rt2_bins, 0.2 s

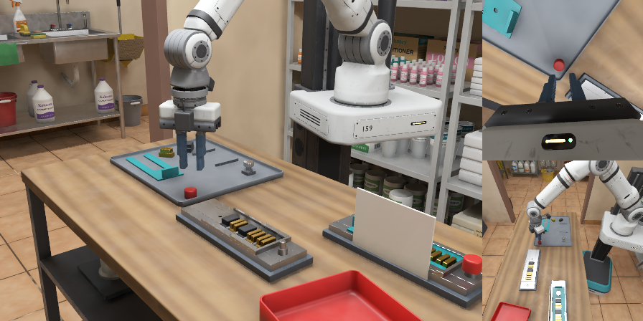R 323 -538 963, 1 0 -100, 54 84 0, 24. Base. Camera 1274 -756 1316, -89 30 -34, 32 95 0

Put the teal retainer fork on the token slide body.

0 90 122 128 128 128 77 200 128 128 128
